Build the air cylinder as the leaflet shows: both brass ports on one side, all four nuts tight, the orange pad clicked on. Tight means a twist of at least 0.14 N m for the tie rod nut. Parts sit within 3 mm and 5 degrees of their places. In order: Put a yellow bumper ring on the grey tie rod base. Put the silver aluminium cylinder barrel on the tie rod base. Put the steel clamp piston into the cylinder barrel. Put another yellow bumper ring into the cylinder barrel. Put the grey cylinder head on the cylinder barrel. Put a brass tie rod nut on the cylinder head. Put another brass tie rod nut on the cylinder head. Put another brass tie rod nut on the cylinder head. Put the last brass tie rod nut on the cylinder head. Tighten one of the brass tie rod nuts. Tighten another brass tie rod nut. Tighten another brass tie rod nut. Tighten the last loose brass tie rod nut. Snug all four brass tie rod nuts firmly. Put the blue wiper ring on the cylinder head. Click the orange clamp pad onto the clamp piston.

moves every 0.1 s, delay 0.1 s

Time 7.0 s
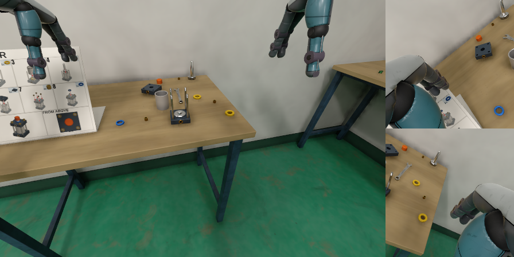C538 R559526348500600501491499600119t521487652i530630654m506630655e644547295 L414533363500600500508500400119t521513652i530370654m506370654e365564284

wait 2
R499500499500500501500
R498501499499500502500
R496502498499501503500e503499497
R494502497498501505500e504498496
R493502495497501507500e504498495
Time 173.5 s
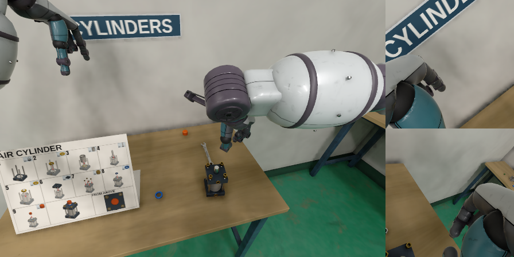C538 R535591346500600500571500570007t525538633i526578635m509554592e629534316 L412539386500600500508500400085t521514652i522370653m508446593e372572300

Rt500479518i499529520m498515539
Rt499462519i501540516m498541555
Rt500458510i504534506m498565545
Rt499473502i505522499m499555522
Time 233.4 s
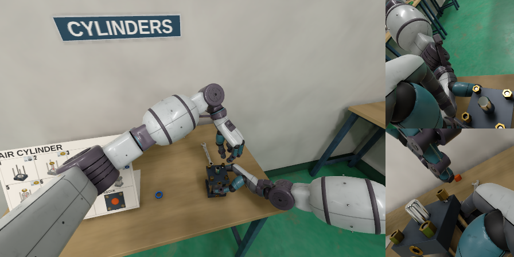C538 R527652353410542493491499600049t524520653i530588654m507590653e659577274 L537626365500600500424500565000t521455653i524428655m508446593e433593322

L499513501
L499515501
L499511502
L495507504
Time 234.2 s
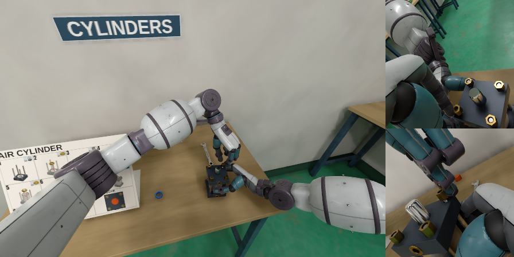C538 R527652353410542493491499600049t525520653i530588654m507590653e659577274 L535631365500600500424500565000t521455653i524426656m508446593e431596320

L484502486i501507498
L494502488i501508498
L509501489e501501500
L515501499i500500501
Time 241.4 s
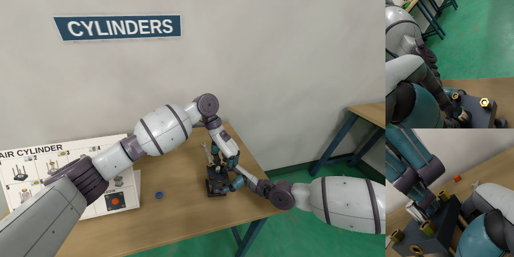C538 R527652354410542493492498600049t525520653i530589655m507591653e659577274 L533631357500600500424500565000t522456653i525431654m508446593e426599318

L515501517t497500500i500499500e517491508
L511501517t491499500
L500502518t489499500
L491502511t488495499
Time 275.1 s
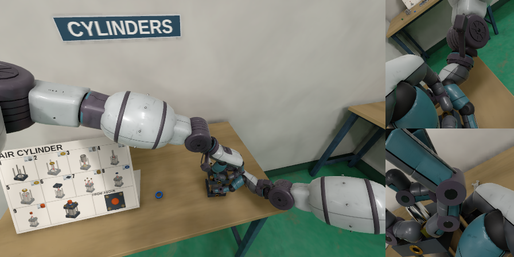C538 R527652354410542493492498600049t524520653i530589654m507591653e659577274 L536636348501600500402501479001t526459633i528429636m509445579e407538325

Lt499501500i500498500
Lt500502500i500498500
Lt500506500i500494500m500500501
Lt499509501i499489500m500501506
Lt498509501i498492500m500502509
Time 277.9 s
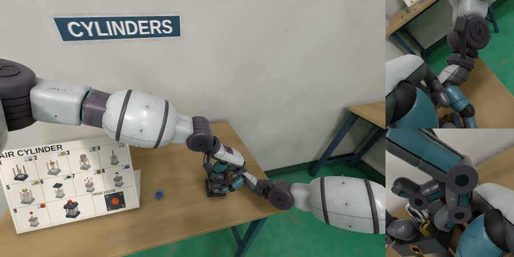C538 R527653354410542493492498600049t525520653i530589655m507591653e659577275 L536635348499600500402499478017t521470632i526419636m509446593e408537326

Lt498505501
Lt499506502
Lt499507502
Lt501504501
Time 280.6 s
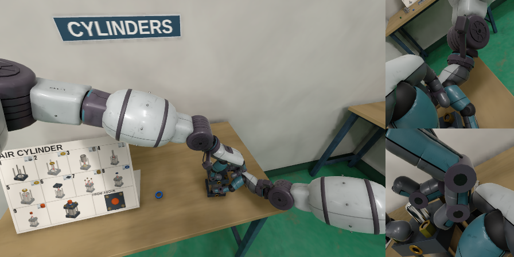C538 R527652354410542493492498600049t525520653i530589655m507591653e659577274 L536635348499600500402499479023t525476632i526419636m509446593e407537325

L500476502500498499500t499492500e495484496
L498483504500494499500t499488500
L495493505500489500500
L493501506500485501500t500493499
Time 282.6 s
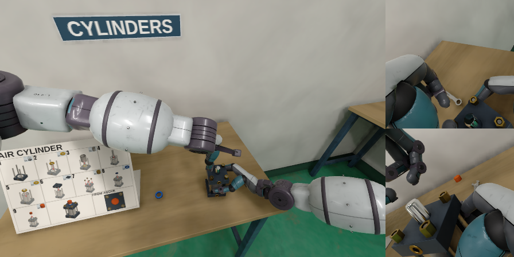C538 R527652354410542493492498600049t524520653i530589655m507591653e659577274 L521626359501600500475500403011t524464633i526419636m509446593e402541323

L495507505500490501500
L498509503500494501500
L500511502
hold
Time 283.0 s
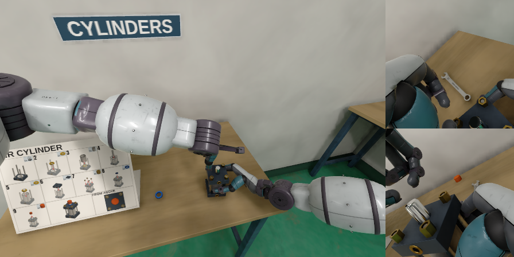C538 R527652354410542493492498600049t524520653i530589655m507591653e659577274 L519628361500600500490500400011t524464633i526419636m509446593e405543324

hold
L500501501
hold
L500502501
L500505501
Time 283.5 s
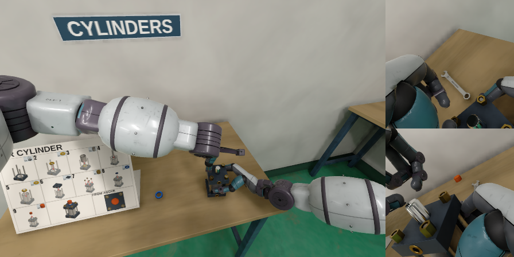C538 R527652354410542493492498600049t524520653i530589655m507591653e659577274 L519629361500600500491500400011t524464633i526419636m509446593e405545325

L500509501
L500514501
L500515501500499500500e502507501
L500513501e502505501
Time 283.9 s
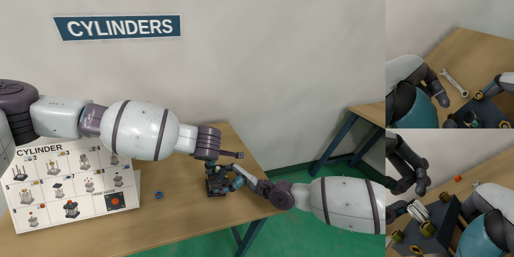C538 R527652354410542493492498600049t524520653i530589655m507591653e659577274 L519633361500600500491500400011t524464633i526419636m509446593e405547325

L501508501e501503500
L500505501e500503500
Le500501500
Li499502500
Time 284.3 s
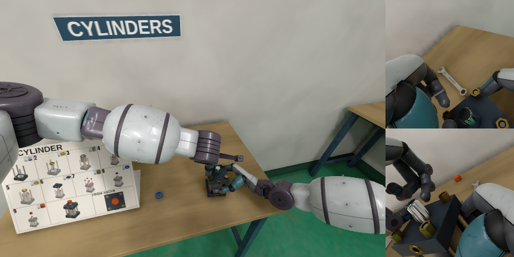C538 R527652354410542493492498600049t524520653i530589654m507591653e659577274 L519636361500600500491500400010t524464633i526419636m509446593e406548325

Lt500497500i500505500
Li500505500
Li501505500
Lt501497500i501505500
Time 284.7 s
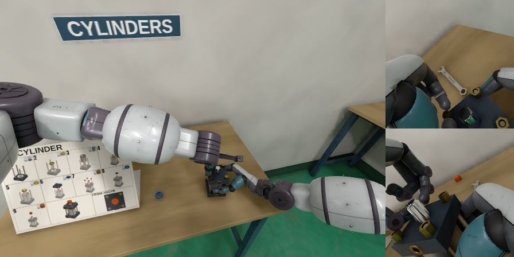C538 R527652354410542493492498600049t524520653i530589655m507591653e659577274 L519636361500600500491500400006t524461633i526424636m509446593e406548325

Li501505500
Lt500497500i500501500
Lt500500499i500503498
Lt500495497i501507496m500500497
Lt501490495i502512494m500501496
Lt502487494i503514492m500501496
Li503514492m500500496
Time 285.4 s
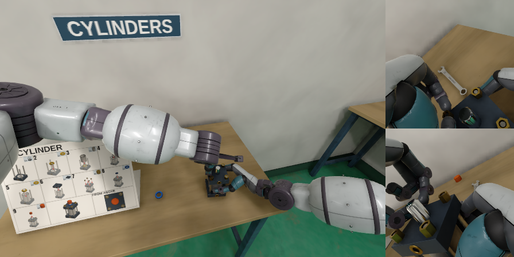C538 R527652353410542493492498600049t524520653i530589655m507591653e659577274 L519636361500600500492500400002t524459633i527427636m509446590e406548325

Lt501486494i503515492m500500496
Lm500500496
Lm500500496
Lt502487494m500500496
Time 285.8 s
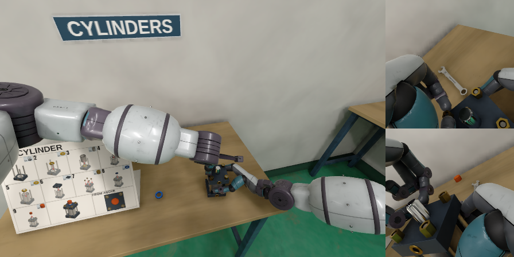C538 R527652353410542493492498600049t524520653i530589655m507591653e659577274 L519636361500600501492501400001t524458633i527427636m509446585e406548325

Li503516491m500500496
Lm500500497
Lm500499498
Lm500498498
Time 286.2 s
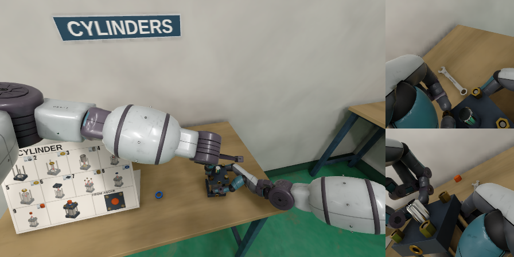C538 R527652353410542493492498600049t524520653i530589655m507591653e659577274 L519636361500600501492501400001t524458633i527427636m509446580e406548325

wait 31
Lt502488495
L501501501499501500500
L501501501499507500500
L501501501499514500500
L501501501499519500500e486492494
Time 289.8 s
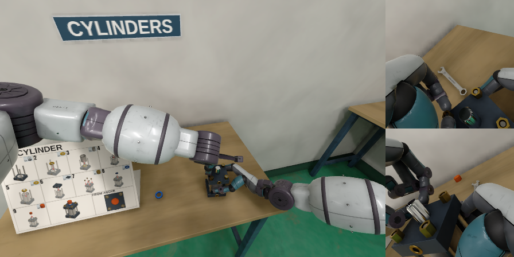C538 R527652354410542493492498600049t524520653i530589655m507591653e659577274 L519636361500600501489500401002t524458633i527427636m509444579e405548325

L502501500499520499500t501487494
L502502500499519499500
L503502499499519500500e489492495
L503502499499519500500
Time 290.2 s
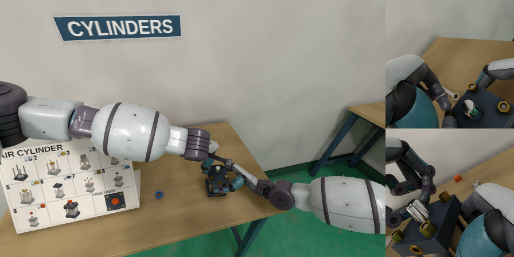C538 R527652354410542493492498600049t524520653i530589654m507591653e659577274 L519636361500600501464501407003t525459633i527426636m509444579e400546322

L504502499499520500500
L504502498498520500500i504517490e495489498
L505503497498520500500e498486499
L506503496498520500500e500485500
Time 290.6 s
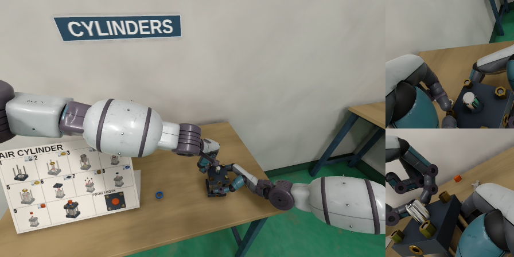C538 R527653354410542493492498600049t524520653i530588654m507591653e660577274 L519636362500600501442501419003t525458633i527426637m509444579e397542320

L507503494499520500500i500516491e503484501
L506502492499520500500e506482502
L505501492499519499500e506481501
L504501493499512499500
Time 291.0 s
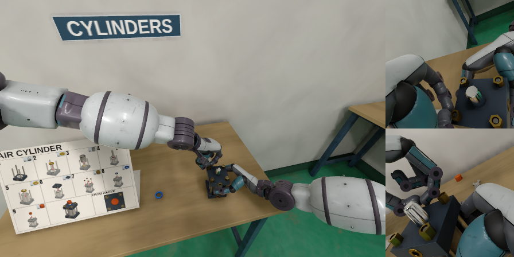C538 R527652352409542492491498600050t523518653i530586654m508589652e659576274 L519636363499600501423500437000t523448628i530432634m509444579e397535320

Lt502495499i500514493
L503501493499502500500i501514493
Lt502494498
Lt502493497i497512493
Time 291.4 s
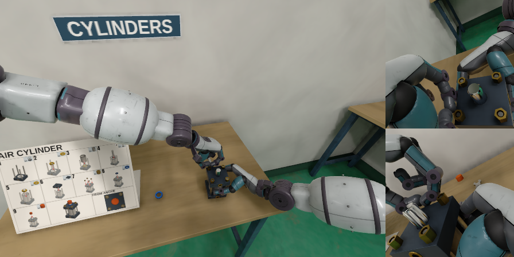C538 R527652352409542492490498600050t522517653i530585654m508588652e659576274 L520636363500600500417500445000t524448629i533434634m509444579e398532320

Li503513493
Lt503498498i502507495m500501503
Lt501508501i499496498m500502509
Lt501515503i498487500m500500510
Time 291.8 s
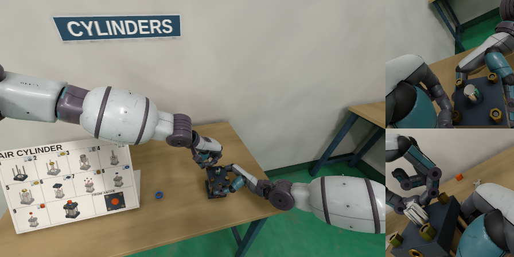C538 R527652353410542492490499600050t523517653i530585654m508588653e659576274 L520636363500600500417500445000t523448630i528433635m509444579e398532320

Lt501516504i498487500m500500508
Lt503516505m500500506
Lt505511503
Lt503505501
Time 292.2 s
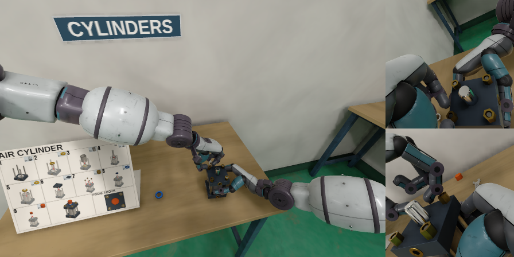C538 R527653353410542492490499600049t523518653i530586654m507589653e659576275 L520636361500600499416500446011t523464633i526420635m509445590e398532321

Lt501498500
Lt500496499i500501500
Lt499496499
hold
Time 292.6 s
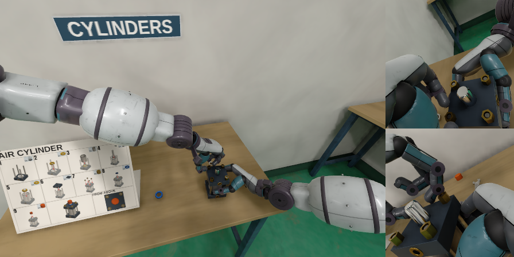C538 R527653353410542492491499600049t523518653i530586654m507589653e659576275 L520636361500600500416500446013t525466634i526419635m509446592e398532321

hold
Lt500499500
hold
L500502501500497500500t500499500
L499502500500494500500
L499503498500490500500
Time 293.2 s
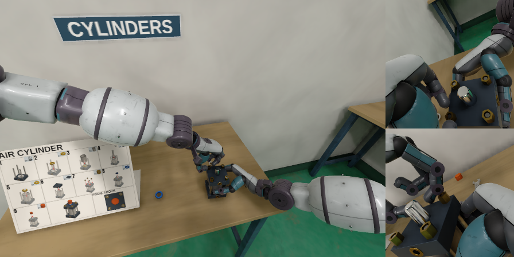C538 R527653353410542492491499600049t523518653i530586654m507589653e659577275 L520636361500600500416500445011t524464633i526420635m509446592e398532321

L499502498500486500500
L499502498500485500500
L499502500500487501500i500499501
L500502501500490501500
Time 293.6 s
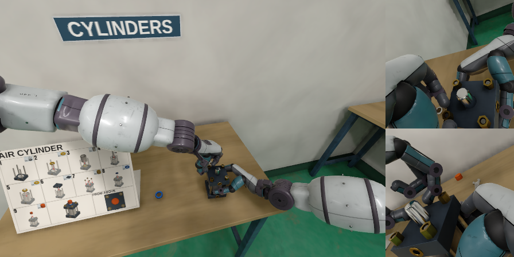C538 R527653353410542492491499600049t523518653i530586654m507589653e659577275 L520636360501600500428500431010t524464633i526420635m509446592e395539320

L500502502501492500500
L499502502501490500500e502506502
L499502501500486500500
L500502501500485501500
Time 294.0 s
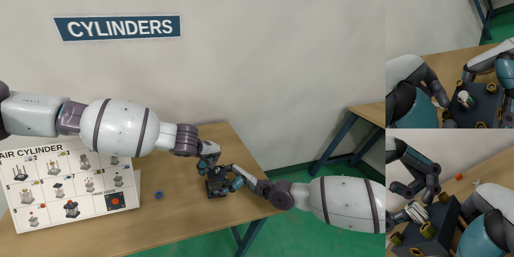C538 R527652353410542492491499600049t523518653i530586654m507589653e659577275 L519636360501600500438501421010t524464633i526420635m509446592e395542320

L500502502500487501500
L500502502500491501500i499499501
L500502502500495500500
L500502501500498500500
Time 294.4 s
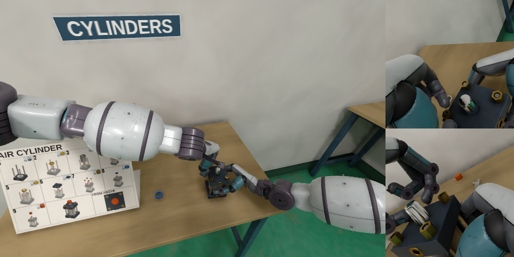C538 R527652353410542492491499600049t523518653i530586654m507589653e659576275 L519636359500600500453500412010t524464633i526420635m509446592e397545321

Li500501499
hold
Lt500499500i500503499
Lt500496500i501505500
Li500501500
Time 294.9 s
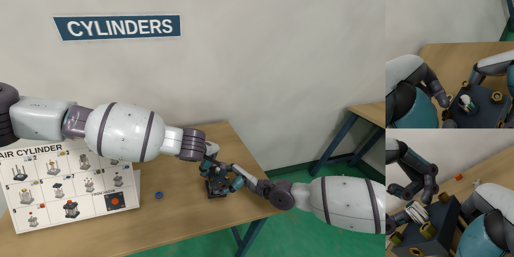C538 R527652353410542492491499600049t523518653i530586654m507589653e659576274 L519636359500600500455501411010t524463633i526420635m509446592e398545321

Li500499500
Lt500498500
Lt500498500
L500502502499501500500t500497500
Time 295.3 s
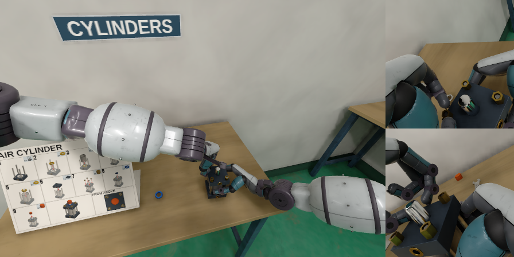C538 R527652353410542492491499600049t523518653i530586654m507589653e659576274 L519636359500600500455500411006t524460633i526420636m509446592e398545321

L501501502499507500500t500497500
L501501503500513500500t500502500i500501500e496490498
L501502503500517500500t501497498i501507497m500500499
L501502502500517500500t501491495i502512494m500501496
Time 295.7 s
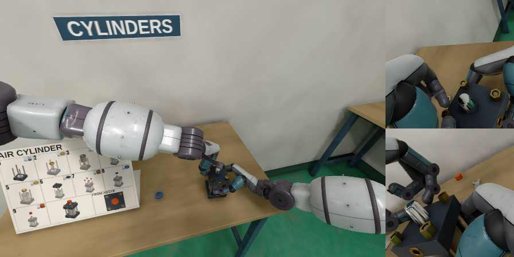C538 R527652353410542492491499600049t523518653i530586654m507589653e659576274 L519636359500600500447500415005t524458633i526419636m509446592e397543321

L501502501499518500500
L501502500499518500500t500490495i502513494m500500496e499484499
L502502499499519500500t500488495i503514494m500500496
L503502498499519500500t499487494i503516493m500500496
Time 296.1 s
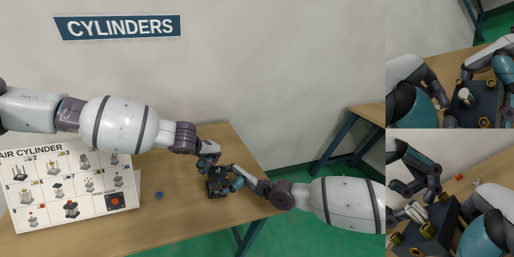C538 R527652353410542492491499600049t523518653i530586654m508589653e659576274 L519636360500600501428500430006t526459633i526419636m509446588e396538320

L503502497499519500500m500500496e508478502
L503502496498517500500i503516492m500500496
L504502495499512500500m500500496
Lm500500497
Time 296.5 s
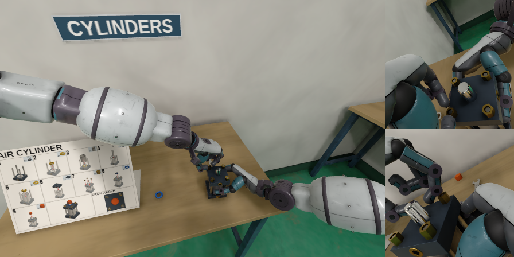C538 R527652352410542492491499600049t524517653i530586654m508589653e660576274 L519636361500600501414501449004t524457632i526418636m509446583e398530320

Lm500499498
Lm500498498
hold
Lt503490495
Li503515493
